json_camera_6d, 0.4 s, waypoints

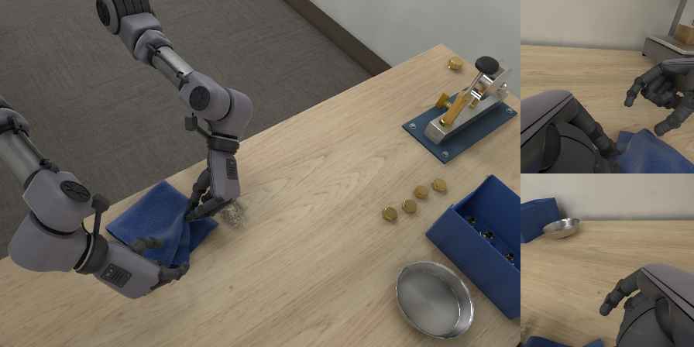R -168 155 724, 35 -1 94, 70 66 -26, 32, tips 15 14 125, 23 79 126, 5 43 74, -11 40 66, -27 37 59. L -137 79 786, -65 67 35, -55 -74 38, 0, tips 14 -40 126, 21 -54 127, 5 -45 63, -12 -43 56, -28 -40 51. Base. Camera 757, 10 -57 -82
{"right": {"position": [-0.168, 0.155, 0.724], "rotation": [0.620, -0.749, -0.235, 0.703, 0.663, -0.258], "gripper": 0.032, "thumb": [0.015, 0.014, 0.125], "index": [0.023, 0.079, 0.126], "middle": [0.005, 0.043, 0.074], "ring": [-0.011, 0.040, 0.066], "little": [-0.027, 0.037, 0.059]}, "left": {"position": [-0.137, 0.079, 0.786], "rotation": [-0.517, -0.053, -0.855, -0.555, -0.740, 0.381], "gripper": 0.000, "thumb": [0.014, -0.040, 0.126], "index": [0.021, -0.054, 0.127], "middle": [0.005, -0.045, 0.063], "ring": [-0.012, -0.043, 0.056], "little": [-0.028, -0.040, 0.051]}, "base": [0.000, 0.000, 0.000]}

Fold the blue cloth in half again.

{"right": {"position": [-0.168, 0.154, 0.725], "rotation": [0.620, -0.749, -0.235, 0.703, 0.663, -0.258], "gripper": 0.032, "thumb": [0.015, 0.013, 0.124], "index": [0.024, 0.079, 0.126], "middle": [0.005, 0.043, 0.073], "ring": [-0.011, 0.040, 0.066], "little": [-0.027, 0.037, 0.058]}, "left": {"position": [-0.139, 0.095, 0.801], "rotation": [-0.517, -0.055, -0.854, -0.554, -0.739, 0.383], "gripper": 0.000, "thumb": [0.016, -0.057, 0.120], "index": [0.019, -0.036, 0.120], "middle": [0.005, -0.045, 0.063], "ring": [-0.012, -0.043, 0.056], "little": [-0.027, -0.040, 0.051]}, "base": [0.000, 0.000, 0.001]}
